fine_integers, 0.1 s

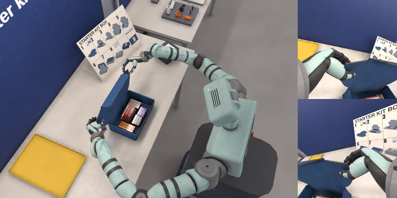R 698 -157 993, 6 90 -43, 98 -13 -14, 26, tips 13 20 104, 18 58 105, 4 59 105. L 693 177 994, 8 -90 -44, -98 -15 14, 26, tips 13 -20 104, 17 -59 105, 3 -59 105. Base. Camera 234 584 2137, 21 -47 -86, -91 -41 0
69761,-15711,99308,-16802,-13384,-9109,2554,1277,2035,10412,1769,5834,10521,352,5864,10504,69251,17745,99375,16974,-13302,9212,2561,1258,-2039,10416,1735,-5868,10519,325,-5852,10543,0,0,0

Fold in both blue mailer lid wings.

69744,-15745,99313,-16802,-13383,-9107,2437,1285,2223,10412,1768,5595,10523,351,5610,10505,69248,17734,99379,16975,-13303,9212,2438,1250,-2272,10418,1734,-5629,10521,327,-5596,10545,-6,-10,1
